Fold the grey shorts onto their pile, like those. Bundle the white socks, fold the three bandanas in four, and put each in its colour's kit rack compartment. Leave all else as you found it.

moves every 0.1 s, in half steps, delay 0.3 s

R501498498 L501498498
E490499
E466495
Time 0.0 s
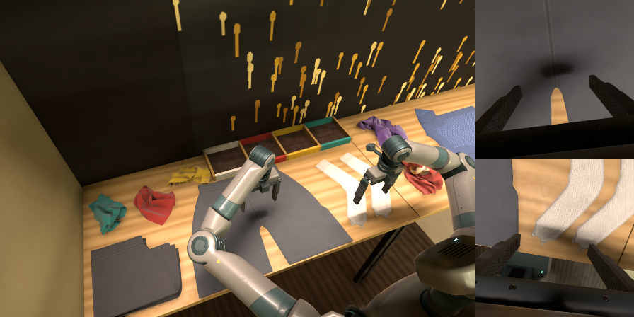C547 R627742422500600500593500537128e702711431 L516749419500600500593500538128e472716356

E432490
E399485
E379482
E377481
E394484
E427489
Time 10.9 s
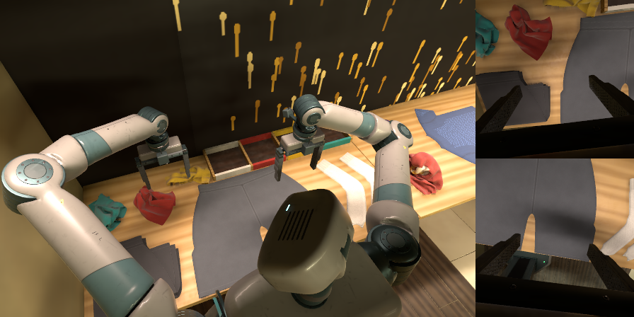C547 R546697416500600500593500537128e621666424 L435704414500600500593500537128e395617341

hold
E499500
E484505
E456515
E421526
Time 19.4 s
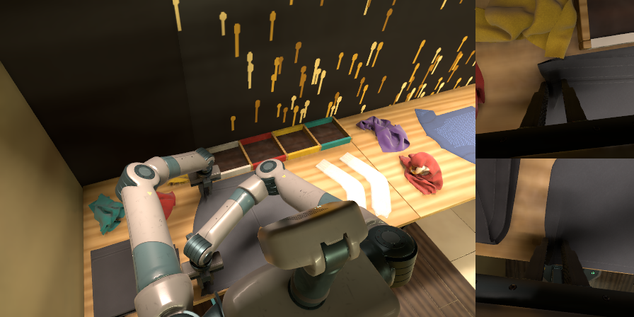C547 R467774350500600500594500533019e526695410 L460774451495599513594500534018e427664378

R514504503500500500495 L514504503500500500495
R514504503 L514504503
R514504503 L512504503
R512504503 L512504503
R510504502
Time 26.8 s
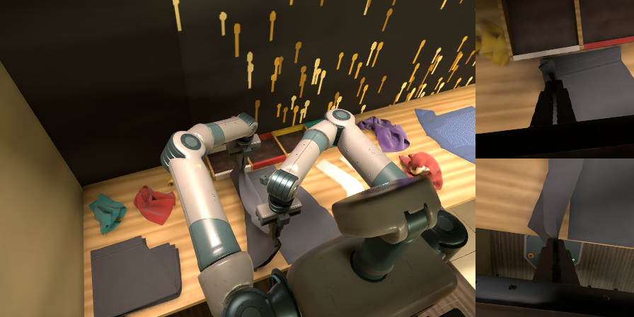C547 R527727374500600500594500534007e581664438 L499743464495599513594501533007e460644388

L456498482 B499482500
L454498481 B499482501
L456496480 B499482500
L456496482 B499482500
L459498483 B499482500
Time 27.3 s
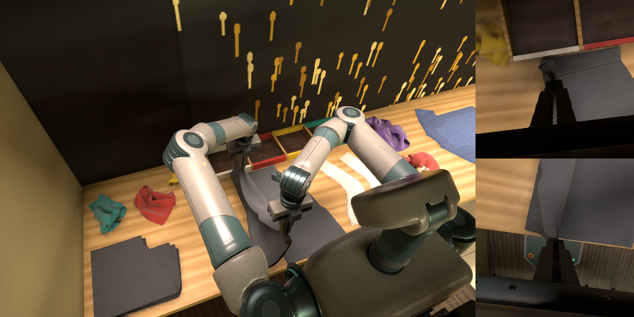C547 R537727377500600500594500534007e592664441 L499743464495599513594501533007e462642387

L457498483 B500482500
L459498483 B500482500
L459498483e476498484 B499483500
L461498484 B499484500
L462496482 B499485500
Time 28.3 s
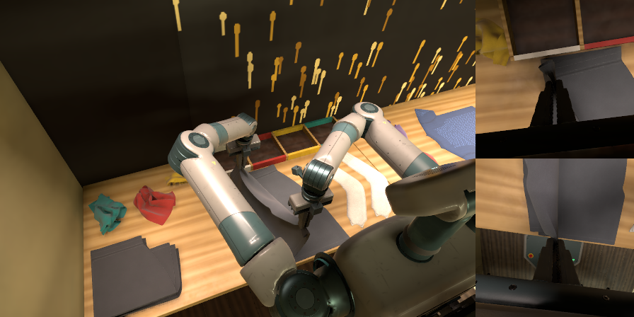C547 R553727382500600500594500534007e606664447 L499742463495599513594501533007e466641385

L470498488 B499488500
L471496486 B499488500
L473496487 B500489500
L474498489 B500490500
L478498491 B500491500
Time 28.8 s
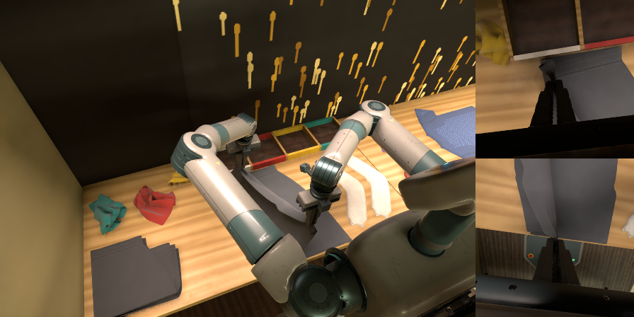C547 R560727385500600500594500534007e614664449 L499743463495599512594501533007e468642384

L480498492e493502495 B499491500
L481498492e495500496 B499492500
R504498495500500500495 L484496491 B500493500
L486498492 B500494500
L487498495 B500495500
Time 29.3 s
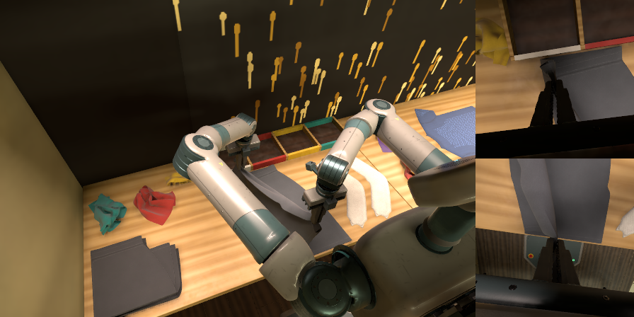C547 R564727387500600500594500534007e618664451 L499743463495599512594501533007e470642383

L489500495 B500496500
L491496494 B500497500
B500497500
L497498497
hold
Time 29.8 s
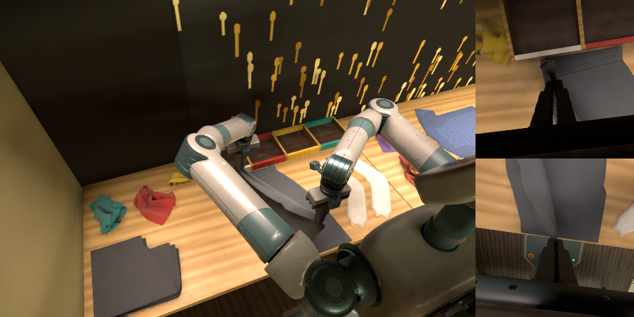C547 R567727388500600500594500534004e620664452 L498743463495599512594501533007e471641383

hold
hold
hold
hold
hold
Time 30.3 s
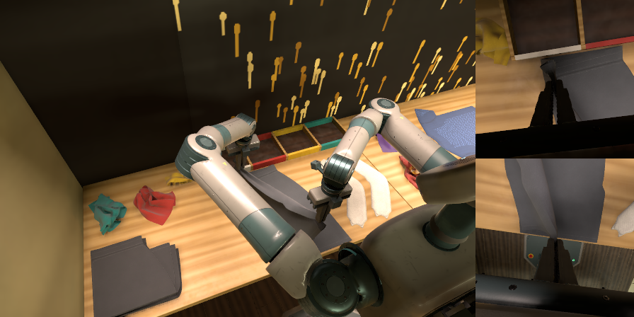C547 R568727388500600500594500534004e621664452 L498743463495599512594501533007e471641382

R509504499498500504500 L510498502500500504500
R516512502497500507500 L522498505499500508500
R528524505494500515500 L537500511498502516500
R540532508492500520500 L552504517495502522500
R547540511489500526500 L563508521495502528500
R549546511489500528500 L569512521494502530500e593518570
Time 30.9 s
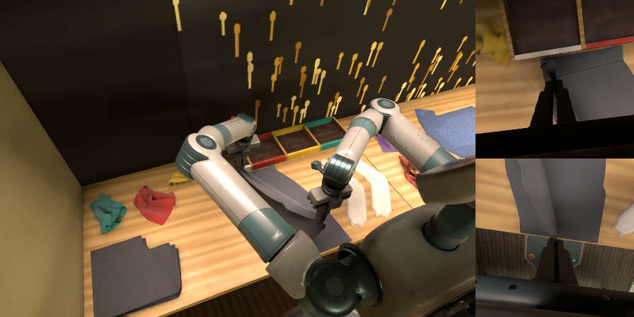C547 R568728388499600500594501534004e623665452 L499743463494599512594502533007e472641383

R543546511488502525500 L571516522494502532500e601528571
R529532508 L567518521494502532500
R514516503496500509500 L550514516
R504504500 L527508507498500514500
hold
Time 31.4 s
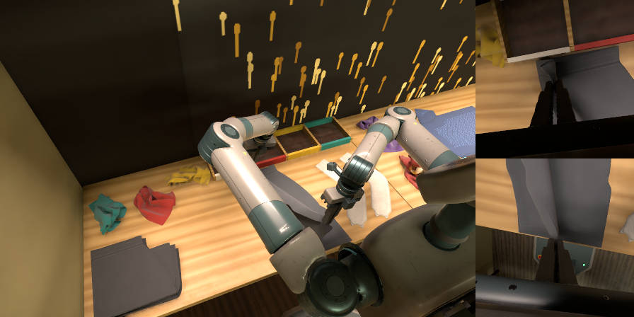C547 R576736390483598493593518533004e644677456 L510745467477597509593519532007e487642395

hold
hold
hold
hold
hold
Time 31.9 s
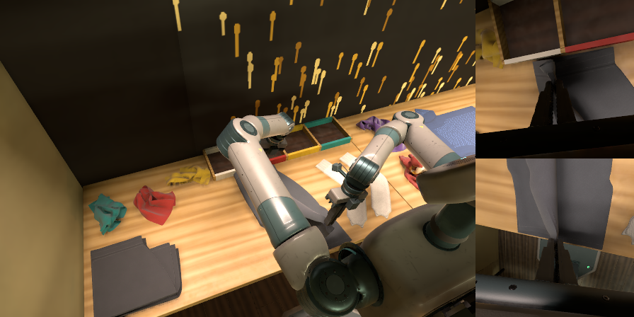C547 R578738391479597492592523533004e651681455 L516747469467594507590530531007e497644401

hold
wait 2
R505504498496500500500 L504500500499500502500
R511510500488498502500 L511502500498500506500
R519520501480496503500 L520510504497500512500
R524528503471494503500 L529514508496502516500e553534528
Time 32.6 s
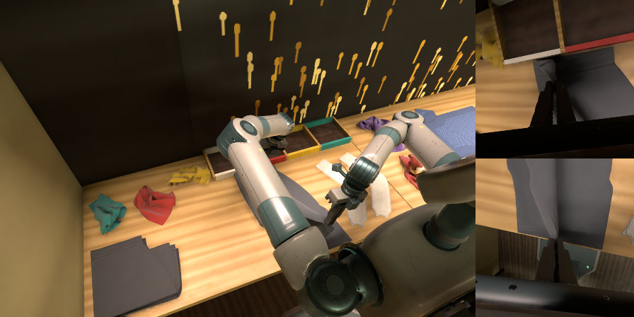C547 R578738391479597492592523533004e651681455 L516747469467594507590529531007e497644401

R531540504464492503500 L536522512496502520500e564550533
R535548503461490506500 L538528513495502524500e578560536
R537558504465492516500 L540534514493502527500e593564536
R536564506472494526500 L540540512494502530500e602580537
R536574506478496534500 L542546515494502532500
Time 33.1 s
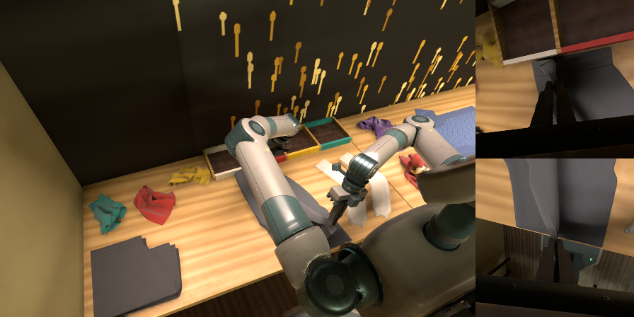C547 R581742392478595478591528532004e664686454 L520749471460592505588536530007e504647404

R535582505481498537500 L540554512494502532500
R531584504482500538500 L538558513494502530500e606628515
R527580502484500534500 L534560512495502528500e599632501
R522568500488500530500 L527554507495502524500e585626491
R515554500491500522500 L519544501497502518500e575598491
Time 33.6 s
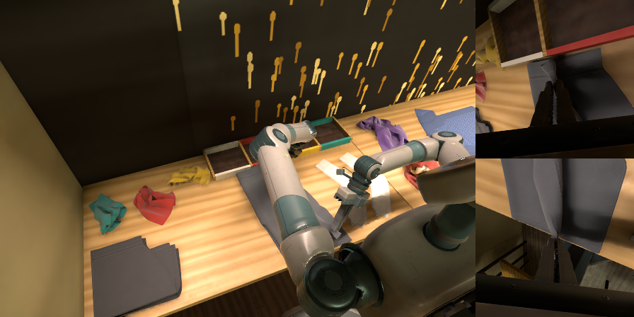C547 R589757393463583457582551528004e698700440 L529759474442581501579556526007e527666411

R509534499 L512526498499502513500
hold
R501504498499500502500
L499500497
L499500497500500500500
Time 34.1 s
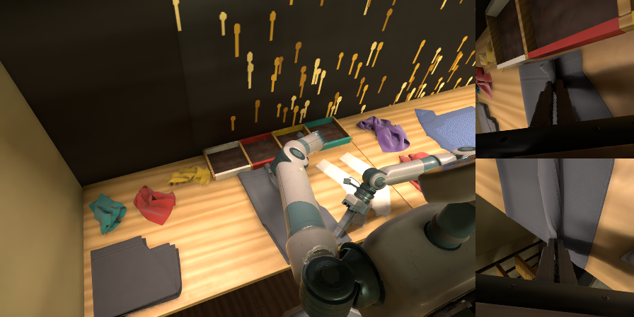C547 R592769394451572451572565524004e708704432 L534768476432573498571566524007e539682410

hold
hold
hold
hold
hold
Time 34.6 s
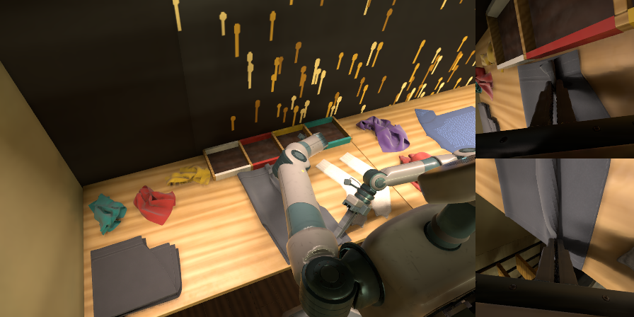C547 R593769394450571451571566523004e709704431 L534768476431572499570567524007e540684410

R496498494 L497498497
hold
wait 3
R495494496500500500514 L496494494500500500509
R493490497500500500522 L495490496500500500519
R492484499 L494484493
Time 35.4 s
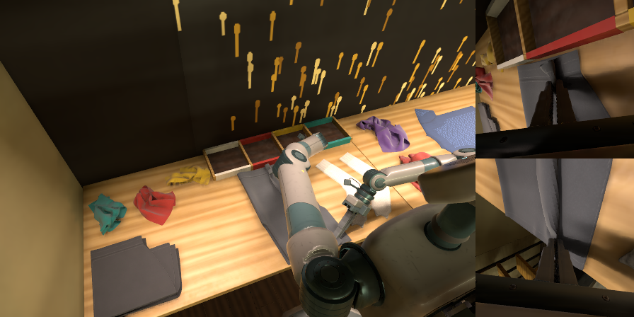C547 R592769393450571451571566523004e709704431 L534769476431572499570567524007e540684410

R492480499500500500510 L496480494500500500510
R496476500 L496476494
R497474501500500500509 L500474496500500500509
R499474502 L500474496
R499476502 L504476495
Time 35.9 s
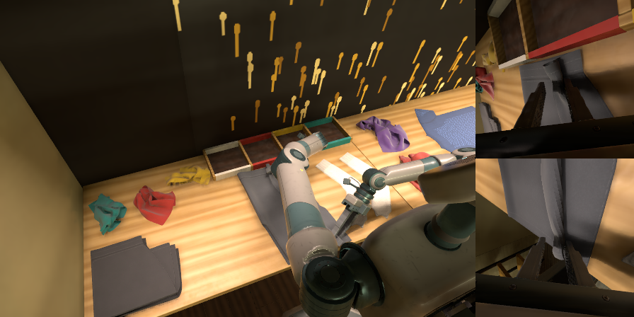C547 R591768393450571451571566523036e708704432 L533767476431572499570567523036e538683410

R499484502
hold
hold
hold
R499498497
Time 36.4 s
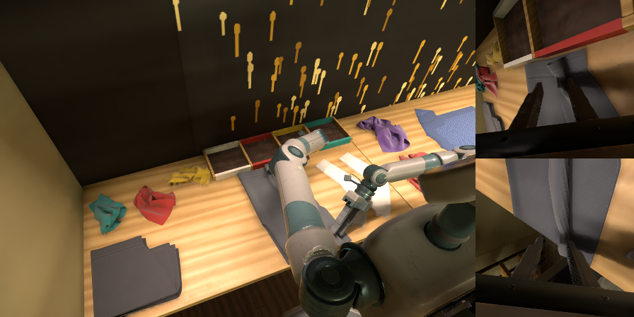C547 R591763394450571451571566523045e708702433 L534763475431572499570567523045e537679411

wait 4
R496494498503494499500 L498492495503494497500
R493488501507490499507 L497488492504488495507
R488482504512482498500 L494480487509480493500
R483478504515476500509 L493476484511472489512
R481474505520470499500 L495472481513466488500
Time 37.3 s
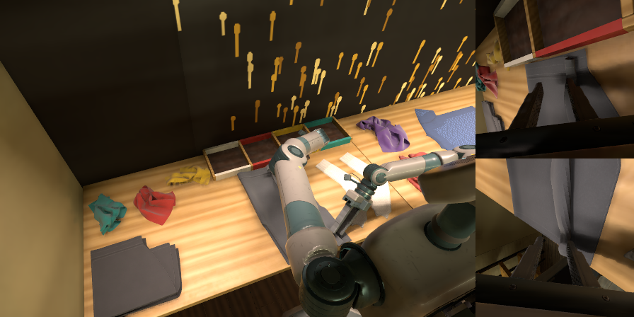C547 R591763394450572451571566524045e708702433 L534762475431572498570567525045e537679411

R478472506522464500506 L494470478515460484505
R477472508522462498500 L495470476517458485500
R475474509522462498505e423472546 L495472476518456483506
R475478509522462498500 L495476476518456483500e458480496
R473480508524462499506 L495480476517456485506
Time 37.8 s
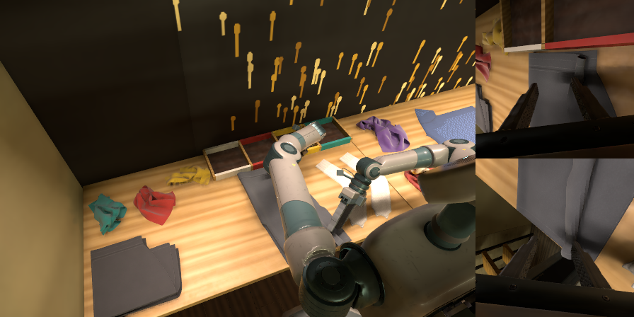C547 R588758396460577451565562544064e700700439 L533758473438578491568559544063e532676411

R473484508525462497500 L495484476517458485500
R473486508525462497505 L495488474517458485505
R472490510523462496500 L495490474518458483500
R470492510522462498500 L493492475518456483500
R470496510524462499500 L495496476518456483500
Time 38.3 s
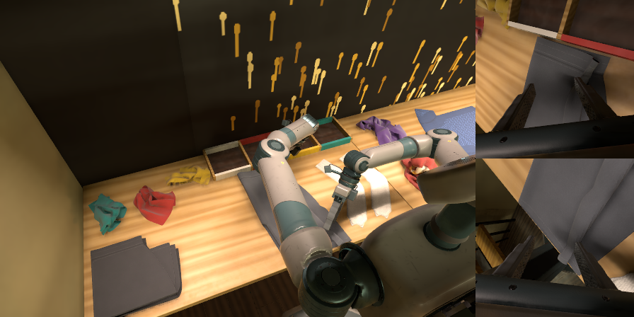C547 R583755398473585455551552568080e685695447 L532754469450585484556546569080e522672410

R470500510524462499506 L496500477518456483506
R470504510524462499500 L496504477517456485500
R468508511524462499500 L495506476517456485500e441506476
R466510510524462499500 L495510476517456485500e440508473
R465512512524462499505 L495512474518458483505e436508472
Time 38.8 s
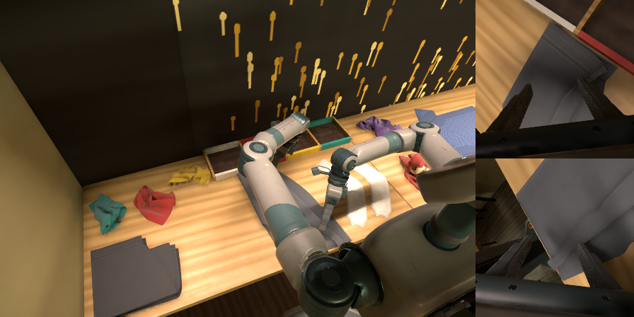C547 R577754401484592464531540586086e669691452 L531753464465592483537531587086e510672407

R466514510524462499500 L495516474518458483500
R466518510524462499500 L495520474518458483500
R467522508524462499500 L495524474518456483500
R465524507524462499500 L493526474518456483500
R465530507522464498500 L495528474518456483500
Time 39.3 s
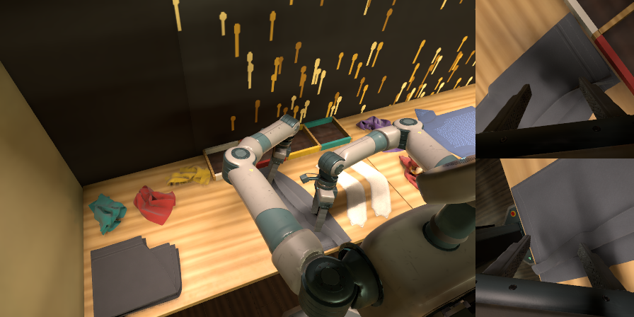C547 R571756403493597476507525597091e654688454 L530756460479597486513517598091e497673402

R462532508524464499500 L495532474518458483500
R465534507522466498500 L497534475517460485500
R467532508522468500509 L498532478514464486509
R474526507518472499500 L499528480511470489500
R481520505513478499500 L502520486510476491500
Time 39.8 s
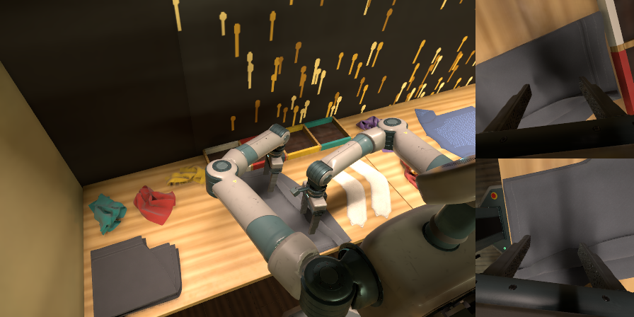C547 R563763405499600491480508598091e636687453 L529762455494600495482504598091e482679392

R488512504 L502512490
hold
R498500499502498501500
hold
hold
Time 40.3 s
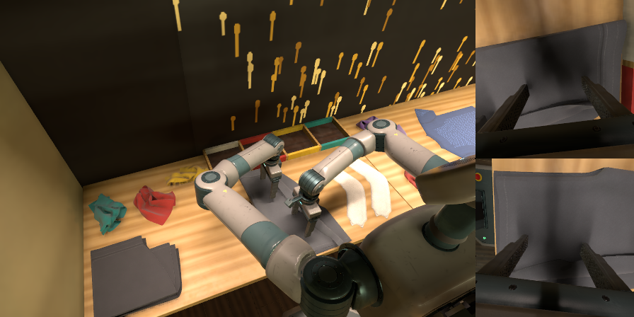C547 R559767407501600500467501594100e629687451 L529767452500600500467500595100e477683387

hold
hold
hold
R503500499
R504500500 L503498499
R506500500 L504498500
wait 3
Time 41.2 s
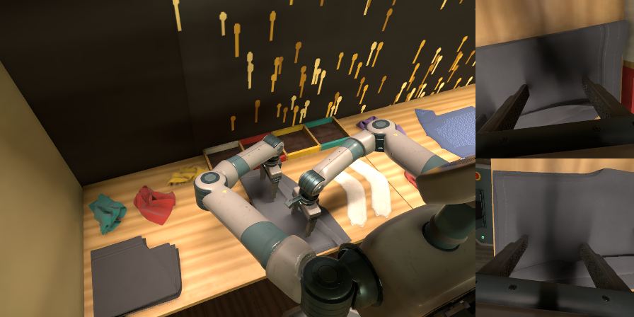C547 R559767407500600500466500594100e629687451 L529767452500600500467500594100e476684387

hold
R504506500 L504506500
R508512501 L508514501e510504506
R516524504 L513526505
R521530506 L520532508
R529526509 L528528511
R534518512 L535520510
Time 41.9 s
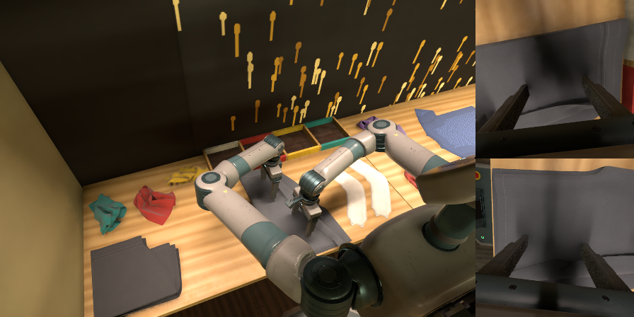C547 R559768407500600500466500594100e630688451 L530768453500600500467500594100e477684387

R540508512 L539508511
R546504514 L540502512
R550502516 L546498514
R553500517e556490510 L547498517
R555500518e559490509 L552498517
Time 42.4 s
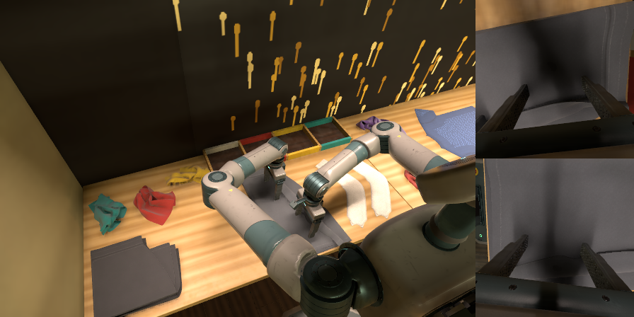C547 R565772409500600500466500594100e636690452 L535773455500600500467500594100e482687390

R557500519e561484510 L553496517
R555498518e562492506 L554496515
R553498517e561490505 L550496516
R548498515 L542498513
R536498512 L534498512
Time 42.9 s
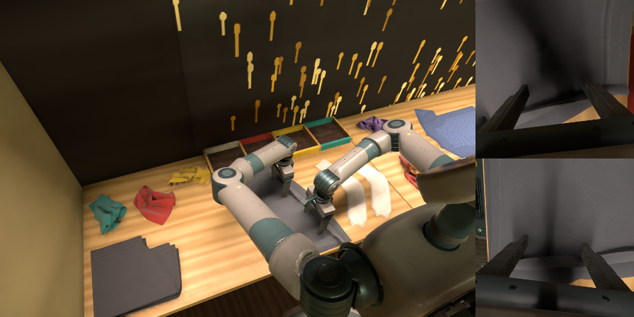C547 R575773413500600500466500594100e647688454 L544773458500600500467500594100e489688395

R523498507 L521498506
hold
hold
hold
hold
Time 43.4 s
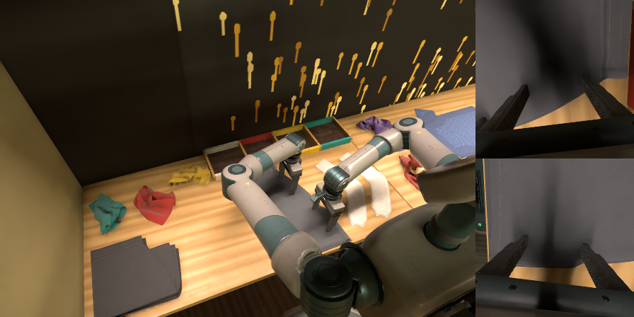C547 R583773416500600500466500594100e656687454 L552773461500600500467500594100e496688398

hold
hold
R499498497 L499498497
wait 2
R499490497499500502500 L488486493
R501480498499500502492 L475472488499504502492
R501464498498500504500 L458454476498506504500e463468489
R501454498498502504496 L444442467497510503496e452460485
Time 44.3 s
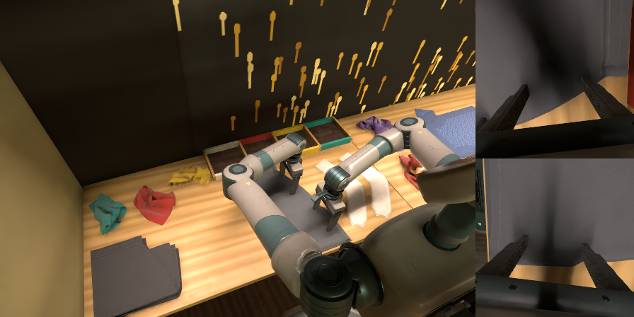C547 R584773416500600500466500594100e657687454 L552772461500600500467500594100e497688399

R500456500498502506500 L431446457496512505500e438460473
R498464504498502506500 L420458446496512505500e429468463
R494476510498500506500 L414472431496512505500
R489484517498500506493 L412482415496510505493
R482488527 L419488400496510505500
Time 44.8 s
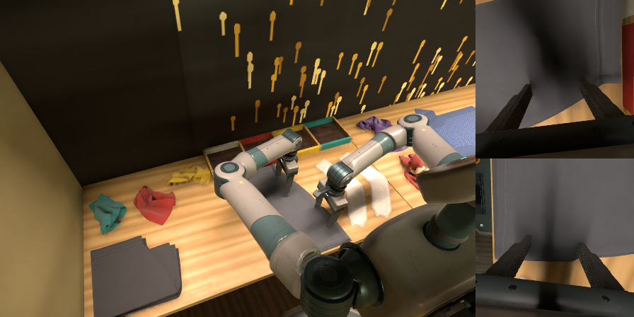C547 R584766416497600499467500594088e660683455 L543764456498600499472500596088e486681394

R479492537498500504496 L434492391498510506495
R476496544 L462498392498508504500e435494441
R474504548 L488506396
R473512552501500503500 L511520403497504501500
R472520553501500503493 L522532408497502501494
